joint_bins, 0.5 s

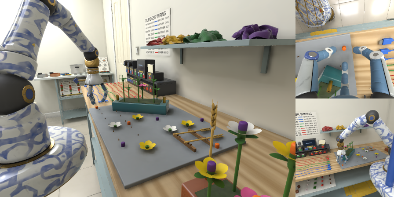R joints -66 31 -12 99 7 51 -1, 319 398 60, 0 -1 -100, 61 79 -1, 49, tips 0 -33 147, 28 17 146, -28 17 147. Torso joints 537. Base. Camera 222 -549 323, 38 88 -28, 92 -40 -3

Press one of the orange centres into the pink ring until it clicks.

128 130 129 130 128 124 128 78 128 133 128 126 126 128 131 126 128 128 128 128 128
